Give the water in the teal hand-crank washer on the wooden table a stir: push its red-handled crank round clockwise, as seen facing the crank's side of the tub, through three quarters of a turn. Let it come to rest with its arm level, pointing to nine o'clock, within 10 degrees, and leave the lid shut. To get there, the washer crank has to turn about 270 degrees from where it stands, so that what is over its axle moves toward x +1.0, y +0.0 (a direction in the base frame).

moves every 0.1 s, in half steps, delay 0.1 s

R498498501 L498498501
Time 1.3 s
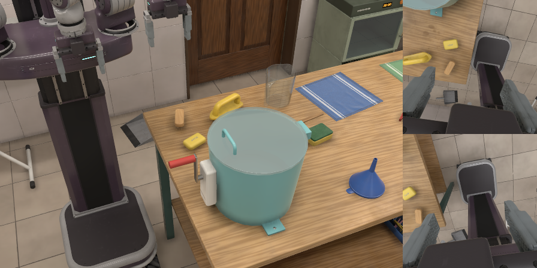C541 R415668502499600500407499464094e367564523 L474652521500600500407499463094e434557564

R489500498
R473500491
R450500482
R428498473
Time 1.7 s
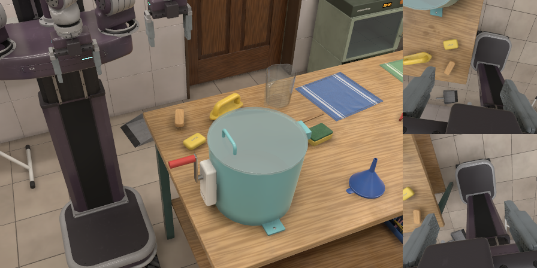C541 R412668500499600500407499464094e366563523 L474652521499600500407499463094e434557564

R412498466
R406498465
R423500473
R448500481
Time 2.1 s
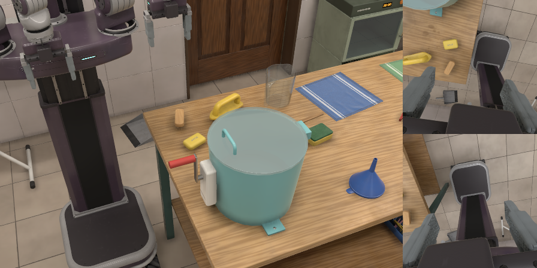C541 R394667494500600501407501464094e356561524 L474652521499600500407499463094e434557564

R472500490
hold
R497498499
hold
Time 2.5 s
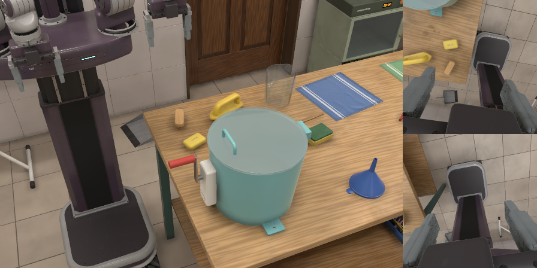C541 R389668492500600501407500464094e353560525 L474652521499600500407499463094e434557564

hold
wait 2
R497498502
hold
hold
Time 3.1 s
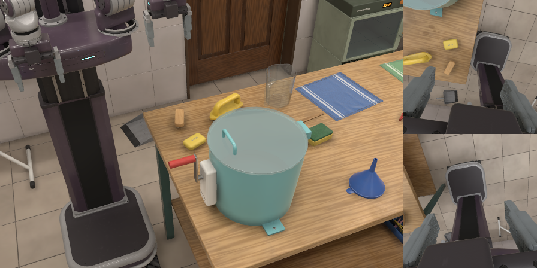C541 R389667492499600500407499464094e353560525 L474652521499600500407499463094e434557564

hold
L498500497
L500508486496494498500
L507520467491486497500
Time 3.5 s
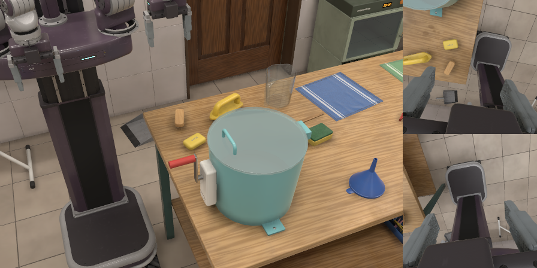C541 R389667492499600500407499464094e352560525 L474652520500600500407500463094e434557564

L512534445485476495500
L515548424480466494500
R499500498 L516560407474458493500
Re502498499 L514572396468448494500e536530434
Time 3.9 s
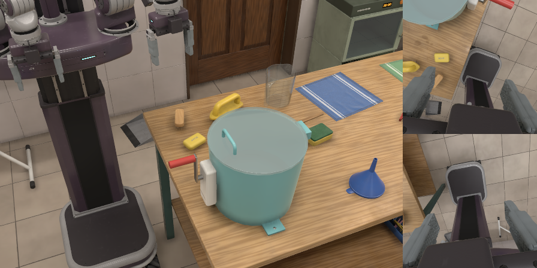C541 R389667492499600500407499464094e352560525 L477660507504599489417498445094e440558557

L510582389462440496500
L505588390457434496500
L499590398452430500500
L493590414451430501500
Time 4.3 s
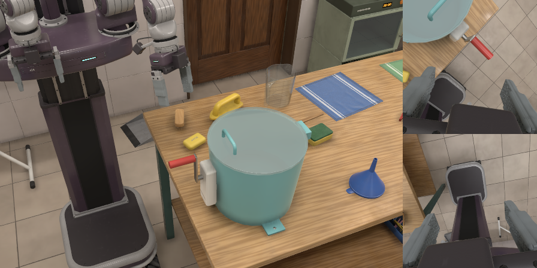C541 R389667492499600500407499464094e353560525 L479679484517594469448482417094e448566540

L487590432447430503500
L482580450446436504500
L483570473446442504500
L483560492447450503500
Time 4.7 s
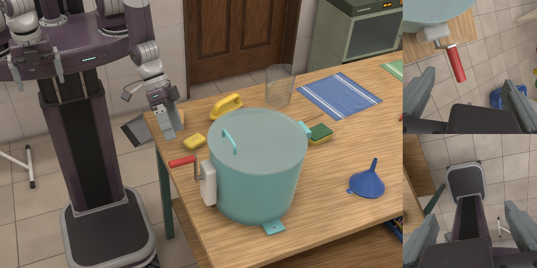C541 R389667491499600500407499464094e353560525 L477697472535580451492450414094e450582521

L483548506450458504500
L484534515456466502500
L487524520463474502500
L490516521471482502500
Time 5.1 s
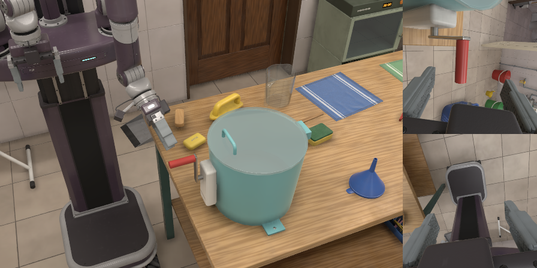C541 R389667491499600500407499464094e353560525 L475707473550562439516425436094e446600509

L491508515479490501500
L495502510488494500500
L497500507494498499500
hold
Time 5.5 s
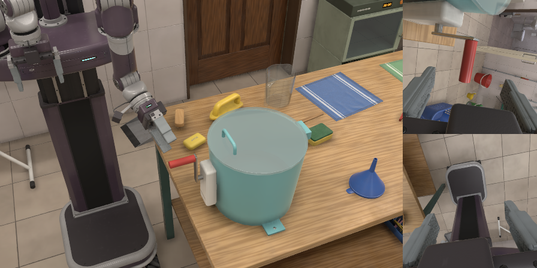C541 R389667491499600501407499464094e353560525 L473709475554554436521417448094e444608506

L498498501
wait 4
L498496504
hold
hold
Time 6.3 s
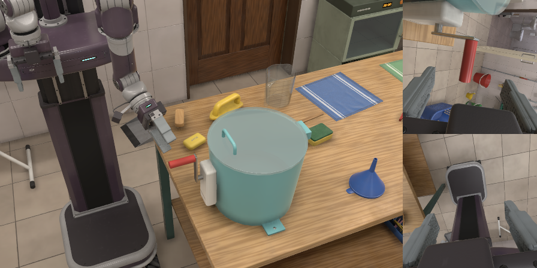C541 R389667491499600501407499464094e353560525 L473709475554554435521417448094e443609506

hold
L506506494500500500460
L514516484500500500460
L524528470500500500474
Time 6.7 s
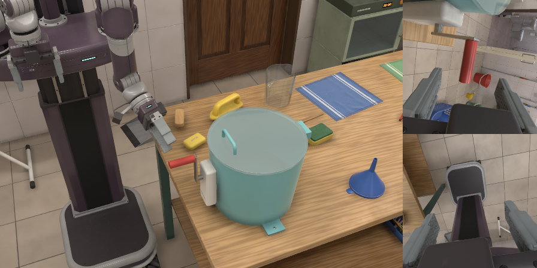C541 R389667492499600500407499464094e353560525 L474710474554554435521417448061e444609506

L529538460
L531540459
L528536463
L519524474
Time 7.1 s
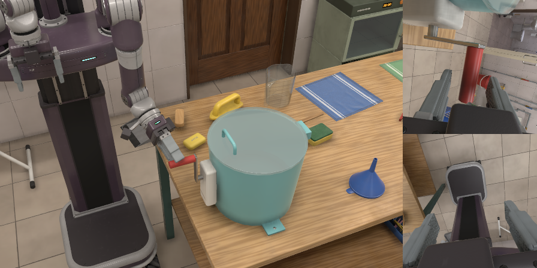C541 R389667491499600500407499464094e353560525 L481719465554554435521417448050e450618503

L510514486500502500486
L506506494
L502502496500500500486
hold
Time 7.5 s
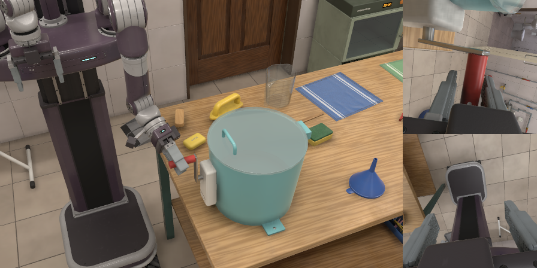C541 R389667492499600500407499464094e353560525 L483721462554554435520417448026e451621502

L498502501
hold
hold
L503504491500500500508
L508506478
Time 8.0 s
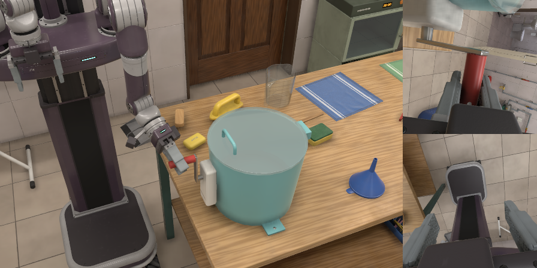C541 R389667492499600500407499464094e353560525 L483721462554554435520417448026e451621502

L516512461
L520520447
L523530443
L522538445
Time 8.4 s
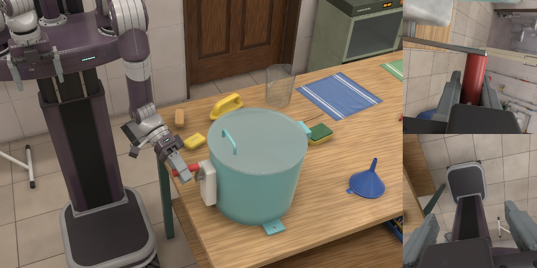C541 R389667492499600500407500464094e353560525 L487724452554554436521417448027e452625500

L519544452500502500500
L516550459
L514554467
L513556472
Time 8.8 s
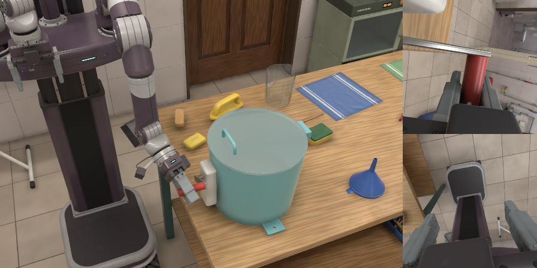C541 R389667491499600500407500464094e353560525 L490733443554554436521417448027e453633498

L509560480
L507562486
L502562496
L499558506
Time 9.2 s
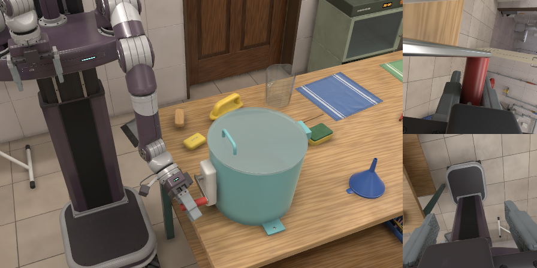C541 R389667492499600500407500464094e353560525 L492746440554554436521417448027e454648498

L494558516
L490554525
L486550537
L483542547
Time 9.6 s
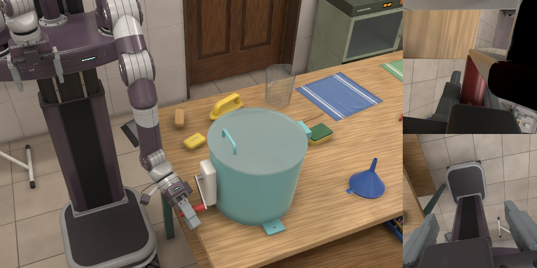C541 R389667491499600501407499464094e353560525 L490759444554554436521417448027e453662500

L478534555
L476526558
L473516562
L474506564
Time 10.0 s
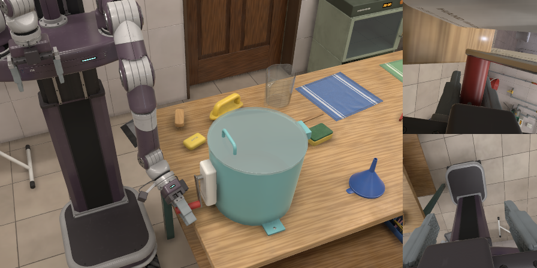C541 R389667491499600501407499464094e352560525 L487765453554554436521417448027e452665502

L473496562
L475486561
L474474559
L476464556
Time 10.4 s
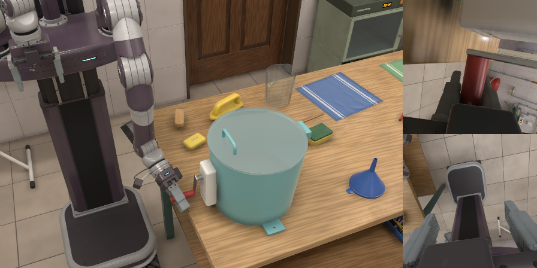C541 R389667491499600501407499464094e352560525 L482764466553555435521417448027e451664504

L477456550
L480446543
L483440537
L487436528
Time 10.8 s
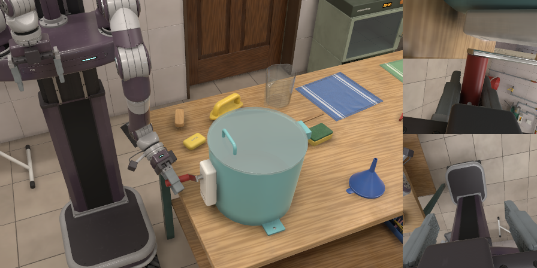C541 R389667492499600501407499464094e353560525 L477754478553555436521418447026e450654504

L491438515
L495444508e501456487
Re503498498 L497458499e501468490
L500472496
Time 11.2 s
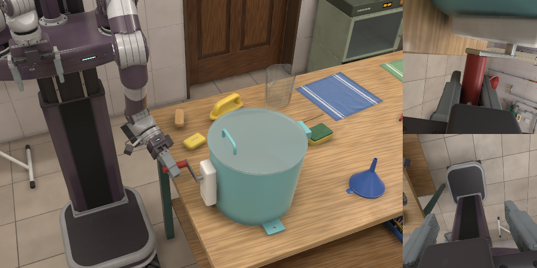C541 R389667492499600500407499464094e353560524 L476744482553555436521418447026e450647503

L500484493
L499490491497500499500
hold
hold
L499494491497500499540
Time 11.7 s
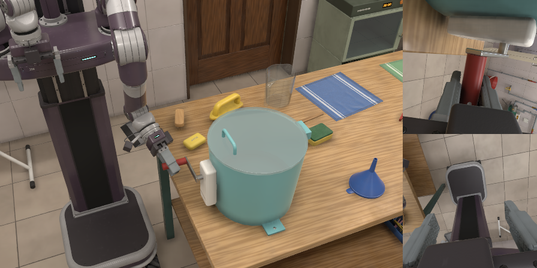C541 R389667492499600500407499464094e353560524 L476742482553555436521418447026e449644502

L498492494497500499540
L493488500499500498540
L486486516500500500538
L474474533
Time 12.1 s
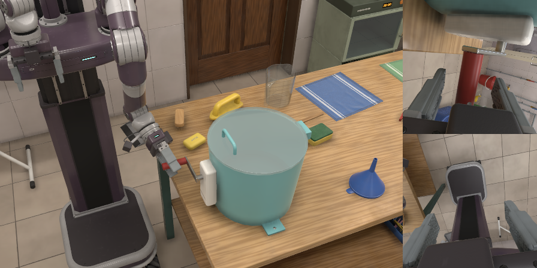C541 R389667491499600501407499464094e353560524 L475741482554554435521417448081e448643502

L462464548
L451454560
L446452563
L458462549
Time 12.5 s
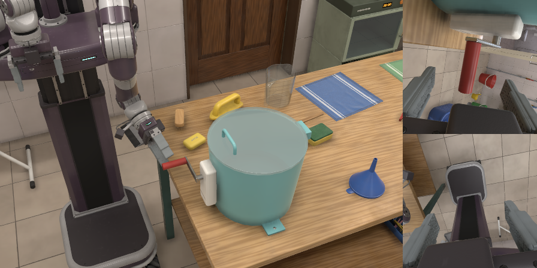C541 R389667492499600501407499464094e353560524 L468734491553554435521417448094e441639502

L474476531
L489488516
hold
hold
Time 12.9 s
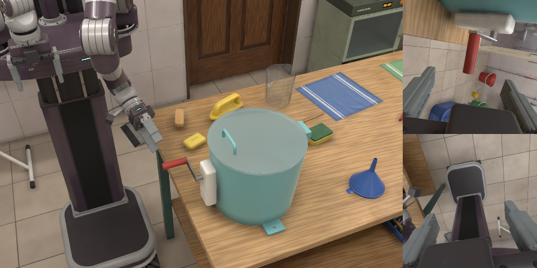C541 R389667492499600501407499464094e353560524 L461729498553554435521417448094e431637503

hold
L498498501
hold
hold
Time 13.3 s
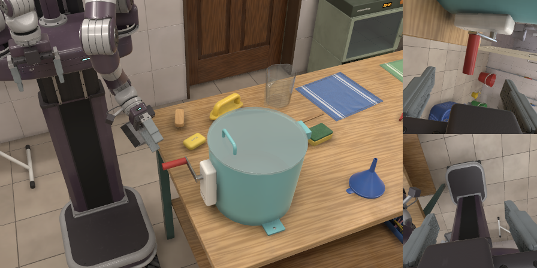C541 R389667491499600501407499464094e353560524 L462729498554554435521417448094e431637503

hold
hold
hold
hold
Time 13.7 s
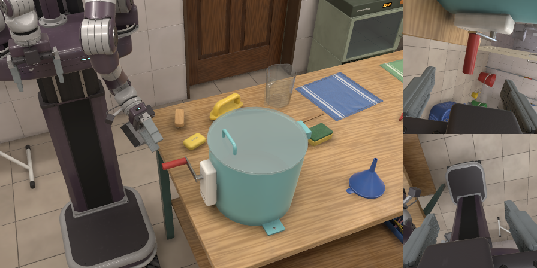C541 R389667492499600501407499464094e353560524 L462729498554554435521417448094e431637503

hold
hold
hold
hold
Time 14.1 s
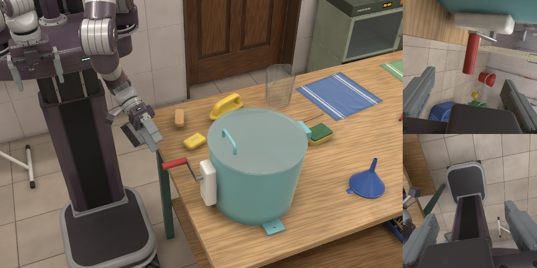C541 R389667491499600501407499464094e353560524 L462729498554554435521417448094e431637503

done
